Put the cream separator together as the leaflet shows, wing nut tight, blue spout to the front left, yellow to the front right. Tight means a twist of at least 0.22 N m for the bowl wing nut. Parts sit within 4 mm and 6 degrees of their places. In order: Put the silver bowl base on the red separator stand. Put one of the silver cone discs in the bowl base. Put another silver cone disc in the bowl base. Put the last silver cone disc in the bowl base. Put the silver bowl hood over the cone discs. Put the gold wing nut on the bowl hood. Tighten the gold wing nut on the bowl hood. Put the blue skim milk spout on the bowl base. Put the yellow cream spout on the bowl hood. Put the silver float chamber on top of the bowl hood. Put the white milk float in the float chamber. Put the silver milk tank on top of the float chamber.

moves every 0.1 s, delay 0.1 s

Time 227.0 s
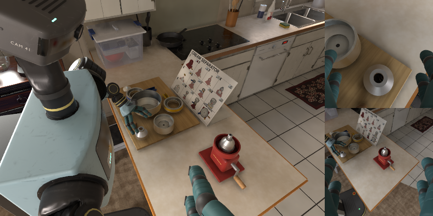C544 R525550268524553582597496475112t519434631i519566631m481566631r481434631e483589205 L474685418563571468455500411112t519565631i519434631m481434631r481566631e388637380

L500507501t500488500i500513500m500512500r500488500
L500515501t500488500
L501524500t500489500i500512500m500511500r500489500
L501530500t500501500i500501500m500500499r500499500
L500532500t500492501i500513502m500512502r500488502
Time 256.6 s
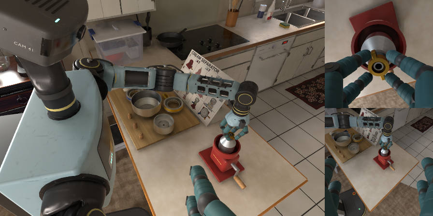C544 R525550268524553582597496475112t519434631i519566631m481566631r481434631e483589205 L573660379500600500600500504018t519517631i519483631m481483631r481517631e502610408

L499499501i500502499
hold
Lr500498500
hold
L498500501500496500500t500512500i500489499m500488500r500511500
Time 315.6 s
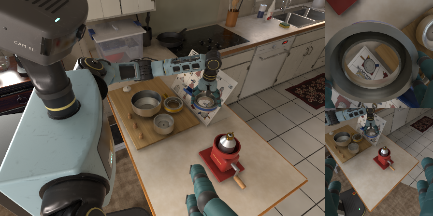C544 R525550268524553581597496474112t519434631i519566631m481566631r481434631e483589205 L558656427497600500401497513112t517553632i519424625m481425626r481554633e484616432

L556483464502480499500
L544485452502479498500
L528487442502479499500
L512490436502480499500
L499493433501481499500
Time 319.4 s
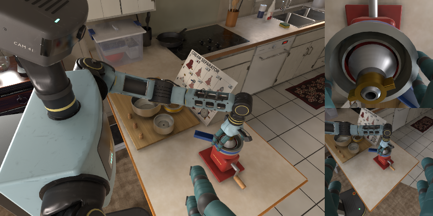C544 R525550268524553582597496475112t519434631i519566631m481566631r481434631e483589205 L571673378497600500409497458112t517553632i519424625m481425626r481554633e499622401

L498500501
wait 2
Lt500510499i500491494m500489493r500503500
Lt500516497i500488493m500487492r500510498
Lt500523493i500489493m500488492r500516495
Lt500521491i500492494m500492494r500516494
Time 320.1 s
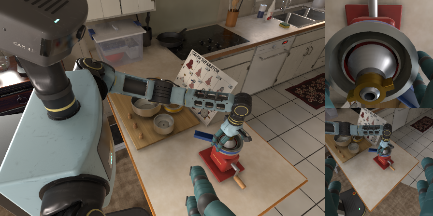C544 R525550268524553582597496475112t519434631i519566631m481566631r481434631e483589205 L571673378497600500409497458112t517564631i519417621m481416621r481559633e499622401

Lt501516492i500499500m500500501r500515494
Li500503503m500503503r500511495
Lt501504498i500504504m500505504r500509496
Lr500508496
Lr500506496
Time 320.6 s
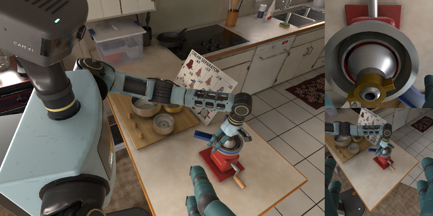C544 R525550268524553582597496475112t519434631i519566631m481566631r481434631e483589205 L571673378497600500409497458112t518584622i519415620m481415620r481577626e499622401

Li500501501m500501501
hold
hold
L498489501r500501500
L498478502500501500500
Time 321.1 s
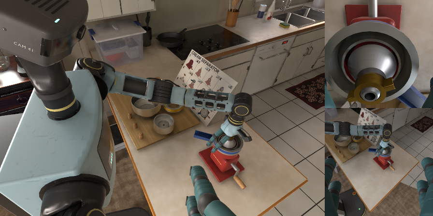C544 R525550268524553582597496475112t519434631i519566631m481566631r481434631e483589205 L571672378497600500409497458112t518584622i519417622m481417622r481583622e499622401

L494467511500504500500
L489466522500508499500
L483481538500514499500
L477501550500519499500
L472515558500523500500
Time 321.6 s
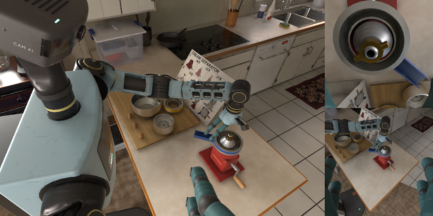C544 R525550268524553582597496475112t519434631i519566631m481566631r481434631e483589205 L567662386498600501405499468112t518584622i519417622m481417622r481583622e497621407

L469519561500524500500
L466518561500524500500e463507546
L464516560499524500500
L461514559499524500500
L459512558499524500500
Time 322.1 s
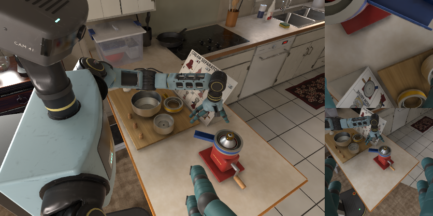C544 R525550268524553582597496475112t519434631i519566631m481566631r481434631e483589205 L555670411500600501400500502112t518584622i519417622m481417622r481583622e483626427

L459510557500524500500
L460508555500523500500
L464507551500523501500
L468507546500524501500
L472508541500524501500
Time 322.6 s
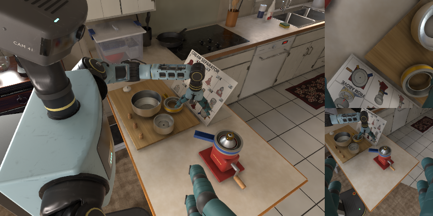C544 R525550268524553582597496475112t519434631i519566631m481566631r481434631e483589205 L539674434500600500407500536112t518584622i519417622m481417622r481583622e464623442

L476508537500524500500
L479508534500524500500
L481508532500524500500
L483507529500524500500
L485507527501524500500
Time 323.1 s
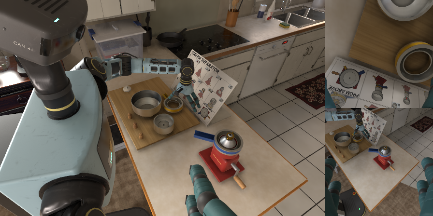C544 R525550268524553582597496475112t519434631i519566631m481566631r481434631e483589205 L530677449500600500425500566112t518584622i519417622m481417622r481583622e454619448

L487507526501523500500
L488508525501523500500
L489508523500524500500
L490508522500524500500
L491508522500524500500
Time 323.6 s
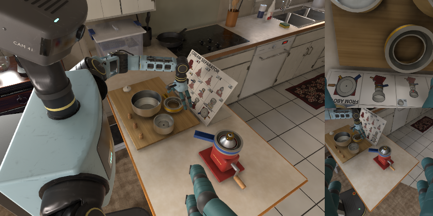C544 R525550268524553582597496475112t519434631i519566631m481566631r481434631e483589205 L525681459500600500452500588112t518584622i519417622m481417622r481583622e450616450

L491508521500524500500
L491508520501524500500
L492507520501524500500
L492508521501524500500
L492508520500524500500
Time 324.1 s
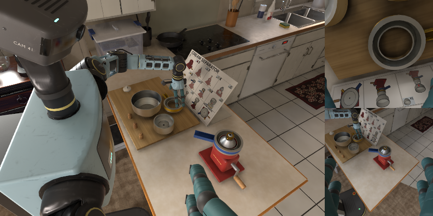C544 R525550268524553581597496475112t519434631i519566631m481566631r481434631e483589205 L522684468500600500485500599112t518584622i519417622m481417622r481583622e449615450

L492509519500523500500
L492509518500523500500
L493510516501523499500
L494511513501522499500
L496511508501519500500
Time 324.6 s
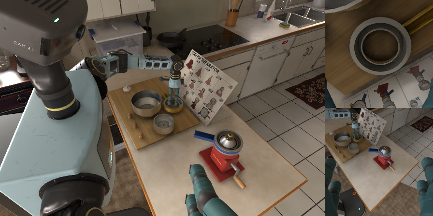C544 R525550268524553581597496475112t519434631i519566631m481566631r481434631e483589205 L519689476500600500522500598112t518584622i519417622m481417622r481583622e449616450

L497510504500514500500
L499506501500508500500
L499503500
hold
hold
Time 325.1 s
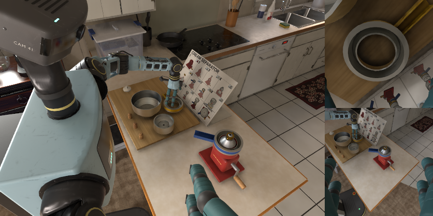C544 R525550268524553581597496475112t519434631i519566631m481566631r481434631e483589205 L519692478500600500534500594112t518584622i519417622m481417622r481583622e450617449

hold
L499499500
hold
L499504499t501495501i500504500m500505501r500496500
L500512496m500505502
L500521495t500494502i500505501m500506502r500495501
L500528495t500493504i500501500m500502500r500498500
L499530498t500486507i500512506m500513505r500487506
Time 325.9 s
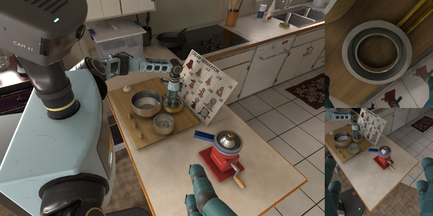C544 R525550268524553581597496475112t519434631i519566631m481566631r481434631e483589205 L519695477500600499534501594112t519578623i519421623m481422624r481579623e451619448

L499527498t500498501i500505503m500506503r500495503
L499520499t500489504i500522509m500523509r500479509
Lt500506498i500498500m500496499r500503500
Lt500505498
Lt500508497i500491496m500489495r500509496
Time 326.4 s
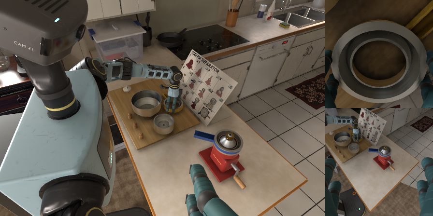C544 R525550268524553581597496475112t519434631i519566631m481566631r481434631e483589205 L519705476500600499534501594112t519568629i519433629m481435630r481567629e454623445

Lt500503499r500504498
Li500498499m500498499
Lt500484505i500506504m500506504r500495503
Lt500478507i500512505m500513505r500489504
Lt500471507i500516506m500516506r500484506
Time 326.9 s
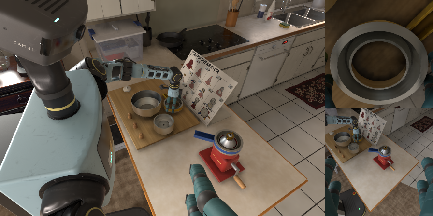C544 R525550268524553581597496475112t519434631i519566631m481566631r481434631e483589205 L519706476500600500534500594112t519568629i519427627m481427627r481573627e454623445

Lt500495501i500516506m500516506r500484506
Lt500484501i500516505m500516505r500484504
Lt500471503r500484504
hold
Li500518506m500517505r500486504
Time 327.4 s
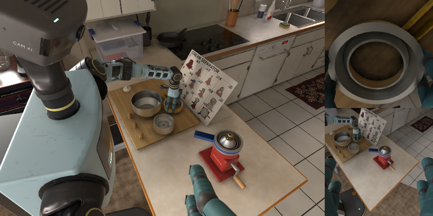C544 R525550268524553582597496475112t519434631i519566631m481566631r481434631e483589205 L519705476500600500534500594112t519557631i519428628m481429628r481560632e454623445

Lt499477503i500521507m500521506r500490503
Li500523508m500522507
Lr500492502
Lr500491502
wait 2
L499494500
L499487500
L499476500
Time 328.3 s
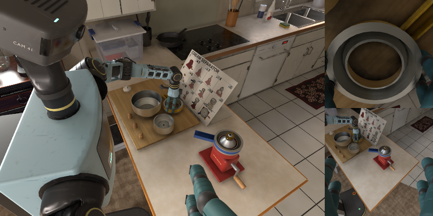C544 R525550268524553581597496475112t519434631i519566631m481566631r481434631e483589205 L519705476500600500534500594112t519557632i519427627m481429628r481560632e454623445

L499470499
L498470499
L499475499
L499484499
hold
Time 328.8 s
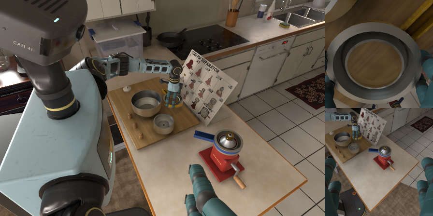C544 R525550268524553582597496475112t519434631i519566631m481566631r481434631e483589205 L519694476500600500534500594112t519557632i519427627m481429628r481560632e450618448

L499497500
hold
hold
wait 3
L500499499e500497500
Le501498500
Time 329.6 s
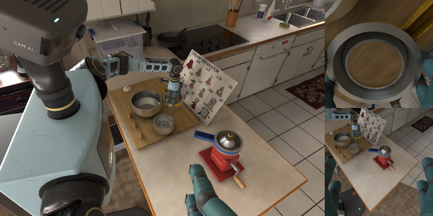C544 R525550268524553581597496475112t519434631i519566631m481566631r481434631e483589205 L519693476500600500534500594112t519557632i519427627m481429628r481560632e450618449

L500499499
L499499499
hold
hold
L500495498500497500500
L501489495500493500500
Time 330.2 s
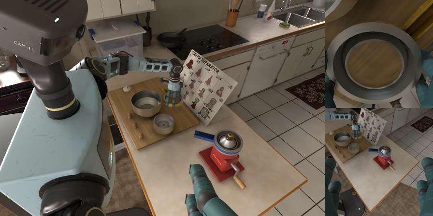C544 R525550269524553581597496475112t519434631i519566631m481566631r481434631e483589205 L519693476500600500534500594112t519557632i519427627m481429628r481560632e450617449

L503482492501487500500
L505476490501482500500
L506472488500478500500
L507471487500477500500
L508471486500476500500
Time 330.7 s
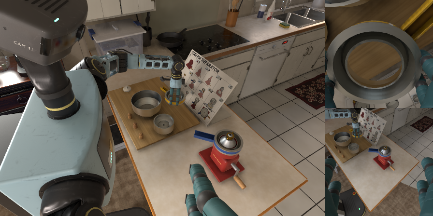C544 R525550269524553581597496475112t519434631i519566631m481566631r481434631e483589205 L521685472500600500512500599112t519557632i519427627m481429628r481560632e449615450

L509471486500476500500
L510471485499476500500
L512472484499476500500
L513473483500477500500
L514474482500476500500
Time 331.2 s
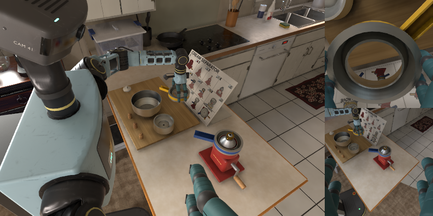C544 R525550269524553581597496475112t519434631i519566631m481566631r481434631e483589205 L526673466500600500477500597112t519557632i519427627m481429628r481559632e450613450

L516474481500476500500
L518475480500476500500
L521476479500477500500
L523478477500477500500
L525480475500477500500
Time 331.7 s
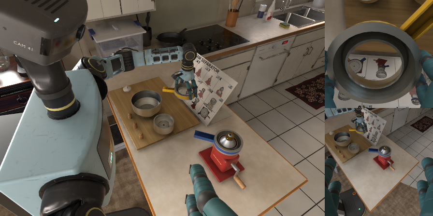C544 R525550268524553581597496474112t519434631i519566631m481566631r481434631e483589205 L533663458500600501446499584112t519557632i519427628m481429628r481559632e457614449

L527481473500476500500
L531482471500476500500e534499485
L534484469500476499500
L539486466500476499500
L543488463500476499500
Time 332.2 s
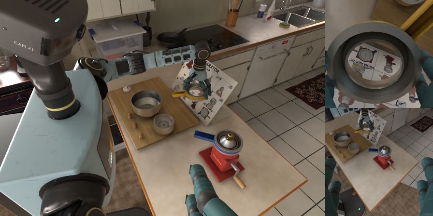C544 R525550268524553581597496474112t519434631i519566631m481566631r481434631e483589205 L546656447499600501420499560112t519557632i519428628m481429628r481559632e470615443

L546490460500477500500
L547492458500477500500
L545493455500477499500
L541493453501476499500
L535494450501476499500
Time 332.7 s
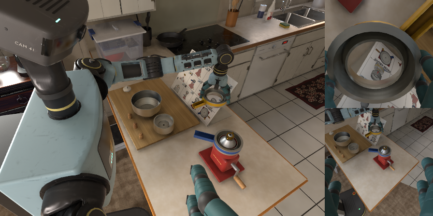C544 R525550268524553581597496474112t519434631i519566631m481566631r481434631e483589205 L567652428498600500403498526112t519557632i519428628m481429628r481559632e492610425

L530494448501476499500
L522495444500477499500
L514495441500477499500
L503495437500477499500
L493496435500477500500
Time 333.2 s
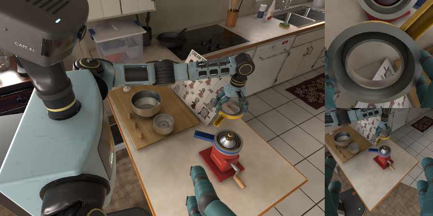C544 R525550268524553581597496474112t519434631i519566631m481566631r481434631e483589205 L577650404499600500400499492112t519557632i519428628m481429628r481559632e502608410

L486497434500478500500
L484499437499479500500
L486502450499482500500e501512484
L489505465499486501500e501507488
L493505482499492501500
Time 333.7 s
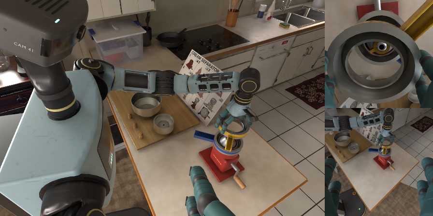C544 R525550268524553582597496475112t519434631i519566631m481566631r481434631e483589205 L572650382499600500406499465112t519557632i519428628m481429628r481559632e502613404

hold
hold
hold
hold
hold
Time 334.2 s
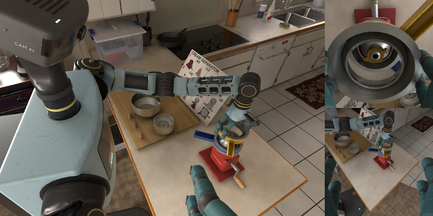C544 R525550268524553582597496475112t519434631i519566631m481566631r481434631e482589205 L572652378498600500408498461112t519557632i519428628m481429628r481559632e502615402

hold
hold
L498499502
hold
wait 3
L498507501
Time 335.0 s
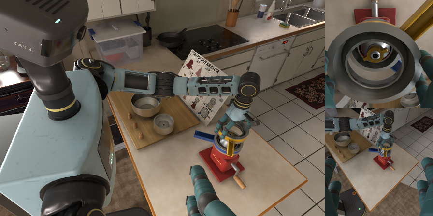C544 R525550268524553582597496475112t519434631i519566631m481566631r481434631e482589205 L571652379498600499408498461112t519557632i519428628m481429628r481559632e502615403

L498514501501500499500
L498523501
L499526501
L498525501
L498521501
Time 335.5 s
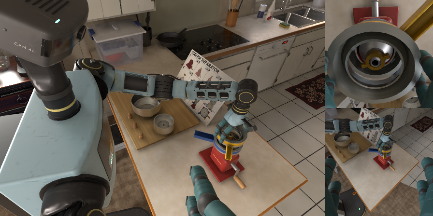C544 R525550268524553582597496475112t519434631i519566631m481566631r481434631e482589205 L572659379499600500408499461112t519557632i519428628m481429628r481559632e501617402

L498517501
L498514501
L498509501
hold
hold
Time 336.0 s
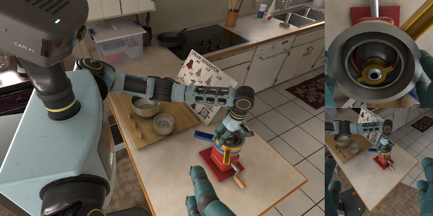C544 R525550268524553582597496475112t519434631i519566631m481566631r481434631e482589205 L571666379499600501408499461112t519557632i519428628m481429628r481559632e499620402

hold
hold
Lt500511498i500488493m500489494r500506499
Lt500518495i500485491m500485491r500513495
Lt500523490m500485491r500516493
L499500501t500520490i500490493m500489493r500515493
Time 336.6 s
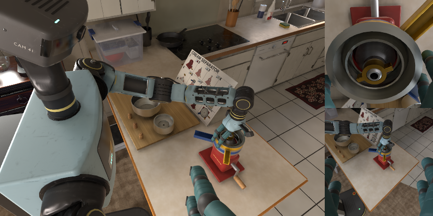C544 R525550268524553582597496475112t519434631i519566631m481566631r481434631e482589205 L571666379499600501408499461112t519569629i519418622m481420623r481567630e499620402

Lt500513493i500499499m500497499r500510495
Lt500505498i500502502m500501502r500506497
Lt500500501i500504503m500503503r500505498
Lm500503502r500504498
Lr500504498
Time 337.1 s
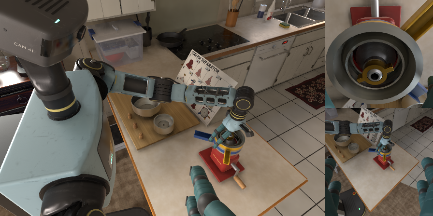C544 R525550268524553582597496475112t519434631i519566631m481566631r481434631e482589205 L572666379499600500408499461112t519584622i519416621m481415621r481580624e499620402

hold
hold
L498489500
L498479503499499500500
L496470514498496498500
L493470528496493497500
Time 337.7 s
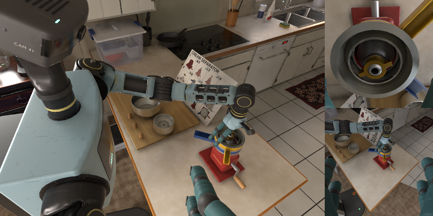C544 R525550268524553582597496475112t519434631i519566631m481566631r481434631e482589205 L572662379499600500408499460112t519584622i519417622m481417622r481584622e500619402

L489482545493489495500
L486498558491485494500
L485509565490483493500
L484514567490482492500
L481516566490482492500
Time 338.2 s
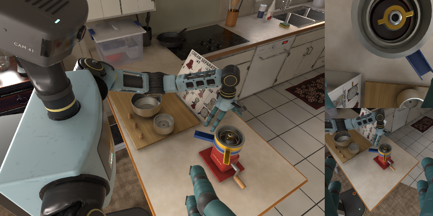C544 R525550268524553582597496475112t519434631i519566631m481566631r481434631e482589205 L568658399508599490417501444112t519584622i519417622m481417622r481584622e492624416

L478517563491481491500e455516537
L472517557491481491500
L467517551492481490500
L460517543492481490500
L454517536492481489500
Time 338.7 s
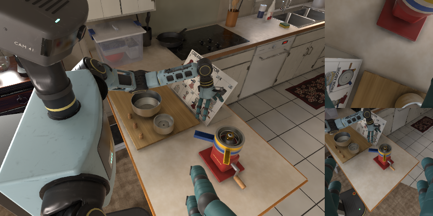C544 R525550268524553582597496475112t519434631i519566631m481566631r481434631e483589205 L558665423525595481436502424112t519584622i519417622m481417622r481584622e472631431

L448518528493481489500
L442518521493481489500
L437518512494482489500e412508499
L434517505495482488500e410508485
L432517501495482488500
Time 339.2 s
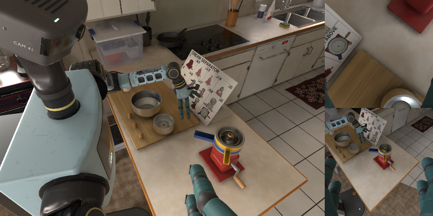C544 R525550268524553582597496475112t519434631i519566631m481566631r481434631e483589205 L536673433546587482459502409112t519584622i519417622m481417622r481584622e439637437

L432517500495482488500
L434519501496482489500
L440521501496483490500
L455523501497485492500
L472523501498489494500
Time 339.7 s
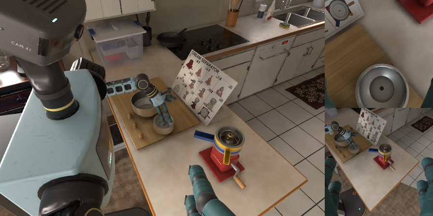C544 R525550268524553582597496475112t519434631i519566631m481566631r481434631e483589205 L510680433564576490483501401112t519584622i519417622m481417622r481584622e404639420

L486517501499493496500
L495510501
hold
hold
hold
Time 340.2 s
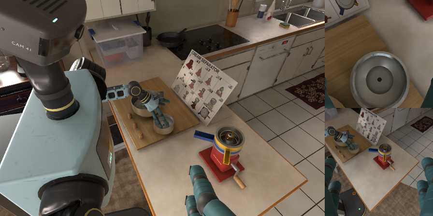C544 R525550268524553582597496475112t519434631i519566631m481566631r481434631e483589205 L505685433568573494491500400112t519584622i519417622m481417622r481584622e396640410

hold
hold
hold
L500500500
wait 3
L499507500t499497499i500507503m500507503r500496501
L499515500
L499522500t500497500i500507504m500507504r500495502
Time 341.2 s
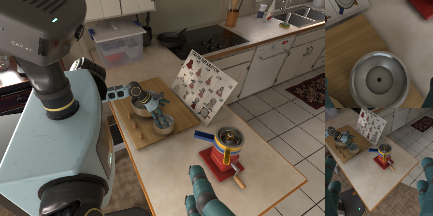C544 R525550268524553582597496475112t519434631i519566631m481566631r481434631e483589205 L506687433568573494491500400112t518581622i519421624m481422624r481581623e397640410

L500525500t500491505i500507504m500507504r500494503
L499524500t500495504r500492505
L499520500t500495503r500493504
L499512500t500498501i500501500m500501500r500497501
L499506500t500493503i500511504m500511504r500490504
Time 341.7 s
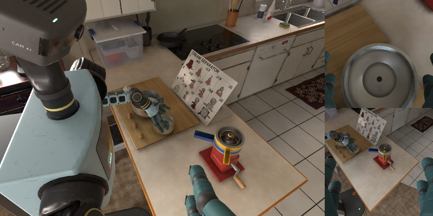C544 R525550268524553582597496475112t519434631i519566631m481566631r481434631e483589205 L506696433568573494491500400112t518574626i519428627m481428628r481572627e398642408

Lt500497502i500501501m500501501r500499501
Lt500494502i500511504m500511504r500488504
Lt500501500i500496499m500496499r500503499
Lr500503499
Lm500505501r500494501
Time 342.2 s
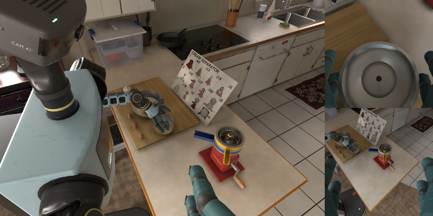C544 R525550268524553582597496475112t519434631i519566631m481566631r481434631e483589205 L506696433568573494491500400112t518570628i519433630m481433630r481567630e398642408

Lm500516505r500493502
Lr500484505
Lm500516504r500484504
Lm500516504
Lm500517504
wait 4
L500494500
